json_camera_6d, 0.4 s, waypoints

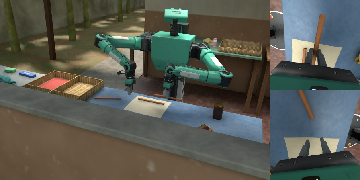R -39 18 1968, -2 91 41, 22 -40 89, 36. L 233 49 1855, -2 91 41, -40 37 -84, 16. Base. Camera 903, 2 -91 -41
{"right": {"position": [-0.039, 0.018, 1.968], "rotation": [-0.976, -0.106, 0.191, 0.218, -0.400, 0.890], "gripper": 0.036}, "left": {"position": [0.233, 0.049, 1.855], "rotation": [0.917, 0.177, -0.356, -0.397, 0.368, -0.841], "gripper": 0.016}, "base": [0.000, 0.000, 0.000]}

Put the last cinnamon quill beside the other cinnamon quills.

{"right": {"position": [-0.174, 0.011, 1.979], "rotation": [-0.999, -0.039, 0.026, 0.040, -0.412, 0.910], "gripper": 0.040}, "left": {"position": [0.139, 0.053, 1.912], "rotation": [0.917, 0.179, -0.355, -0.398, 0.367, -0.841], "gripper": 0.014}, "base": [0.000, 0.000, 0.000]}
